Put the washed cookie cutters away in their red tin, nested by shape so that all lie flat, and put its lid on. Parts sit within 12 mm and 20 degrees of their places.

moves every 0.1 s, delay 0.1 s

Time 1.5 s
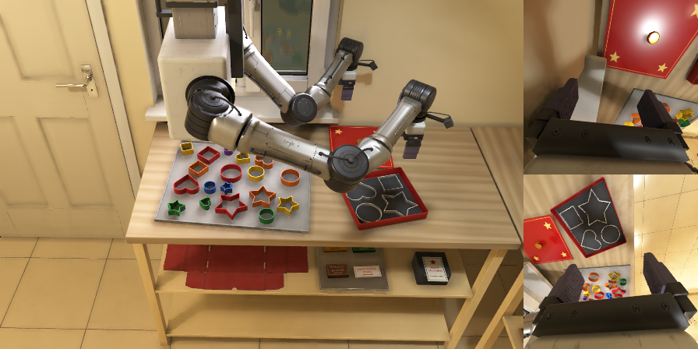C543 R609749541500600500500500400094e553719485 L582781661500600500498500400094e532759601

hold
R500497500 L500497500
R500491500e500491500 L500491500e500491500
R500482500e500482500 L500482500e500482500
R501475500e500476500 L501476500e500477500
R500474500e501476500 L500474500e501477500
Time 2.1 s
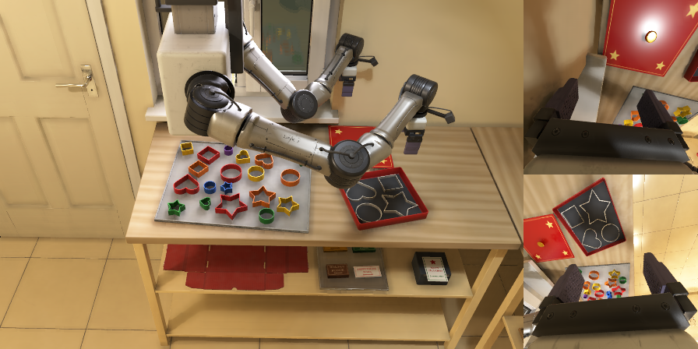C543 R609743541500600500500500400094e553715485 L582776661500600500498500400094e532755601

R500477500e500478500 L500476500e501478500
R500479500e500479500 L500479500e500479500
R500480500e500480500 L500481500e499480500
R500484500e499482500 L500484500e498481500
R500492500e499489500 L500491500e498487500
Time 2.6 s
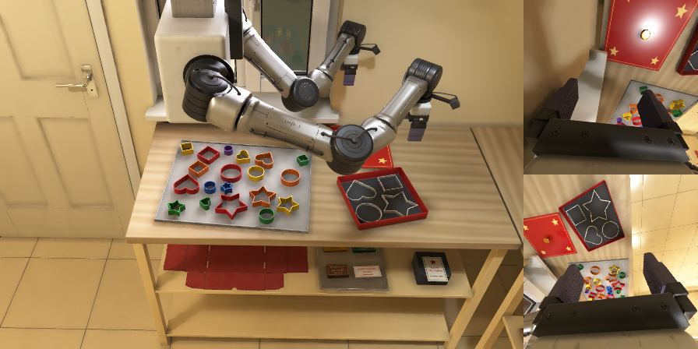C543 R609731541500600500500500400094e553703485 L582764661500600500498500400094e532743601

hold
hold
hold
hold
hold
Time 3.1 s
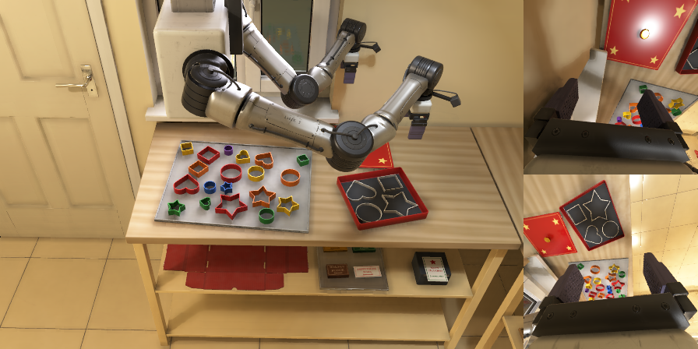C543 R609730541500600500500500400094e553701485 L582763661500600500498500400094e532740601

Le497505504
Le493511510
Le492513513
hold
hold
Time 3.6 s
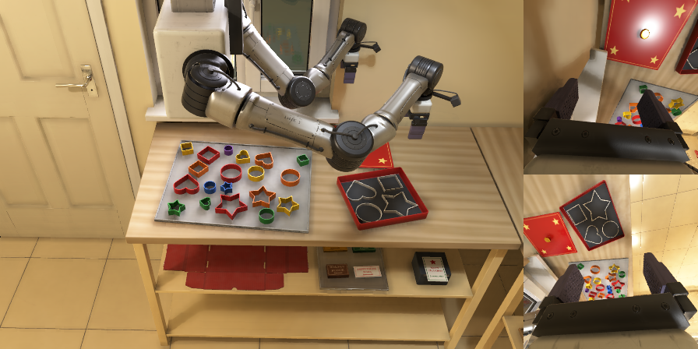C543 R609730541500600500500500400094e553700485 L582763661500600500498500400094e530743604

hold
hold
Le505492492
Le508487487
L501502499
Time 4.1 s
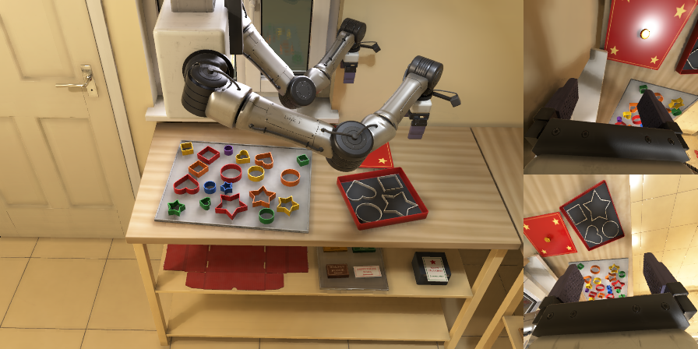C543 R609730541500600500500500400094e553700485 L582763662500600500498500400094e530743603

L500508500
L500515500e493508503
L501523499e490512505
L501528499e489512504
L501531500e487514508
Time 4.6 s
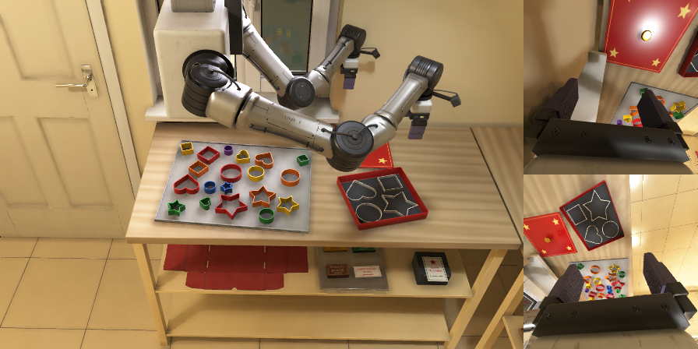C543 R609730541500600500500500400094e553701485 L582770661500600500498500400094e529743602

L502532500e486515510
L503533500
L502532499
L499531499
L492529500
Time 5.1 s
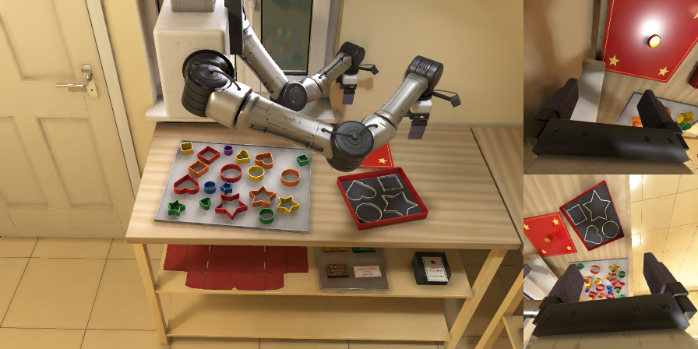C543 R609730541500600500500500400094e553700485 L583787661500600500498500400094e523750606

L485526500e481515503
L479523500e472520507
L475521501e467523510
L473519501e464522511
L473517500e463520512
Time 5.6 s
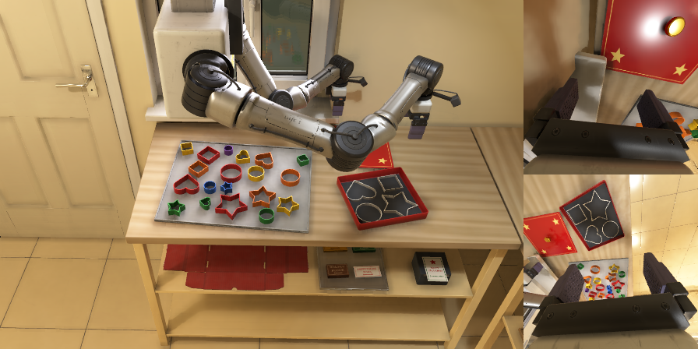C543 R609730541500600500500500400094e553700485 L573800661500600500498500400094e512758609

L471512499e461518512
L469507498e461516509
L467503497e465511500
L467501496e469508495
R500500500 L468499496e467508500
